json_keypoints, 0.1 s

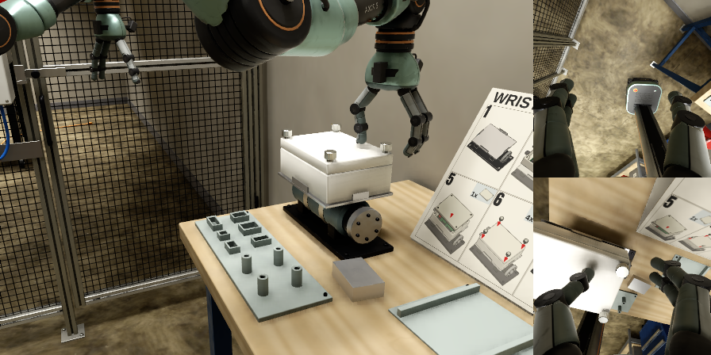R 539 -414 179, 0 0 -100, -17 -99 0, 78, tips 0 -48 145, 12 47 146, -12 47 147. L 547 297 242, 0 0 -100, 0 -100 0, 126, tips 0 75 145, 12 -74 147, -12 -74 147. Base. Camera -179 -666 384, 77 54 -34, 57 -82 -1
{"right": {"points": [539.2, -414.4, 299.4, 547.3, -365.8, 179.5, 530.7, -462.6, 179.4], "thumb": [0.0, -48.2, 145.4], "index": [11.5, 46.9, 146.4], "middle": [-11.5, 47.2, 146.7]}, "left": {"points": [546.7, 296.9, 362.2, 546.8, 223.8, 242.2, 546.8, 369.9, 242.2], "thumb": [0.0, 75.1, 145.4], "index": [11.5, -74.1, 146.5], "middle": [-11.5, -74.1, 146.5]}, "base": [0.0, 0.0, 0.000]}

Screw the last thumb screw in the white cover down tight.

{"right": {"points": [538.7, -414.5, 305.2, 547.4, -365.6, 185.3, 531.4, -463.3, 185.2], "thumb": [0.0, -49.3, 145.2], "index": [11.5, 47.3, 146.4], "middle": [-11.5, 47.4, 146.2]}, "left": {"points": [546.6, 296.9, 362.3, 546.7, 223.9, 242.2, 546.8, 370.0, 242.3]}, "base": [0.1, 0.1, 0.000]}
